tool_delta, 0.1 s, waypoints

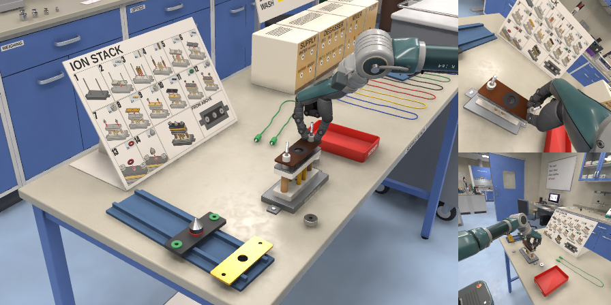R 174 517 977, -1 100 0, -81 -1 58, 11, tips 15 31 125, 24 55 126, 6 59 125, -10 40 66, -22 39 60. Base. Camera 636, 0 50 87, 100 0 0

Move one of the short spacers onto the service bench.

R500500500500500500498t500502499i500499500m500500499r500500500l500500500 B500501500
